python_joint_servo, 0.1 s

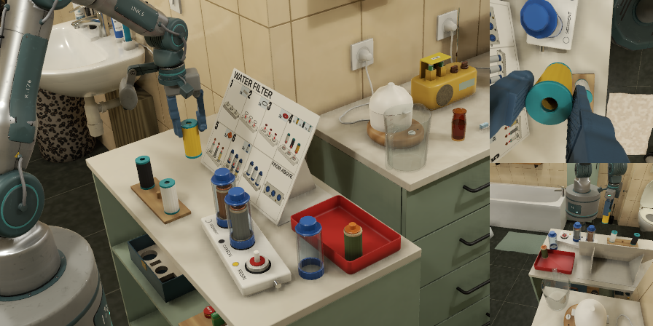R joints -48 25 105 0 49 -47, 382 388 1058, 0 1 -100, -100 -9 0, 40. Torso joints 245. Base. Camera 394 -1164 1838, 7 86 -50, 99 -14 -10
arm.servo_j([-0.833, 0.441, 1.836, 0.007, 0.859, -0.828])
arm.gripper.move(0.040)
torso.move(0.245)
base.move(0.000, 0.000, 0.000)

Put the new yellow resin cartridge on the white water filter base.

arm.servo_j([-0.722, 0.408, 1.882, -0.004, 0.848, -0.930])
arm.gripper.move(0.031)
